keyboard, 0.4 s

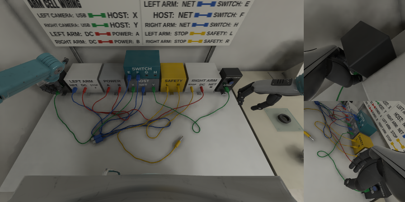R 359 373 245, 0 100 0, -77 0 64, 28, tips 16 25 124, 24 68 125, 7 69 125. L -508 497 410, -2 100 6, 100 2 4, 11, tips 14 -33 124, 23 -59 126, 7 -60 124. Base. Head 0 55. Camera 546, 0 82 57, 100 0 0

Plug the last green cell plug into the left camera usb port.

R> x1 L> d1 w1 j3 x11
